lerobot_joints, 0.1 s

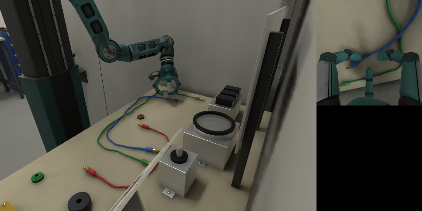R joints -47 12 85 -40 -106 -80, 373 209 17, 2 0 -100, -48 88 -1, 41, tips 0 -29 136, 25 14 137, -25 14 137. Torso joints 841. Base. Camera 669 -585 429, -35 80 -48, 92 40 -1
{"j1.pos": -46.7, "j2.pos": 12.5, "j3.pos": 84.6, "j4.pos": -40.3, "j5.pos": -106.4, "j6.pos": -80.1, "grip.pos": 28, "thumb_x.pos": 0.0, "thumb_y.pos": -28.8, "thumb_z.pos": 136.4, "index_x.pos": 25.0, "index_y.pos": 14.4, "index_z.pos": 136.6, "middle_x.pos": -24.6, "middle_y.pos": 14.2, "middle_z.pos": 136.5, "t1.pos": 841.1, "forward.pos": 0.0, "left.pos": 0.0, "turn_left.pos": 0.0}

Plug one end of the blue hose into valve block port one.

{"j1.pos": -46.5, "j2.pos": 13.5, "j3.pos": 82.7, "j4.pos": -40.1, "j5.pos": -105.6, "j6.pos": -79.7, "grip.pos": 28, "thumb_x.pos": 0.0, "thumb_y.pos": -28.8, "thumb_z.pos": 136.4, "index_x.pos": 25.4, "index_y.pos": 14.8, "index_z.pos": 136.5, "middle_x.pos": -24.7, "middle_y.pos": 14.4, "middle_z.pos": 136.5, "t1.pos": 841.1, "forward.pos": -0.1, "left.pos": 0.0, "turn_left.pos": 0.0}
